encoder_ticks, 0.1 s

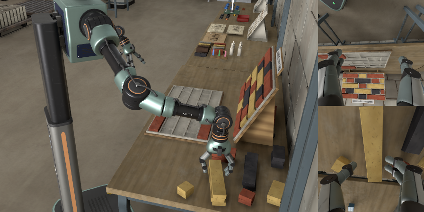R joints 5 59 59 61 -78 2, 375 -678 955, 0 0 -100, 87 -49 0, 65, tips 0 -42 146, 12 40 147, -12 40 146. L joints -16 47 123 59 -69 -116, 421 269 1034, 36 -39 -85, 74 67 0, 126, tips 0 75 145, 12 -74 147, -12 -74 147. Torso joints 880. Base. Camera -251 -1508 1791, 37 80 -48, 91 -41 0
2101,2720,2714,2737,1157,2071,65,0,-42,146,12,40,147,-12,40,146,1870,2578,3451,2714,1267,730,126,0,75,145,12,-74,147,-12,-74,147,880,0,0,2048

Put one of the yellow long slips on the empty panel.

2110,2712,2707,2728,1156,2068,66,0,-42,146,12,41,147,-12,41,147,1871,2577,3451,2714,1266,730,126,0,75,145,12,-74,147,-12,-74,147,880,0,0,2048
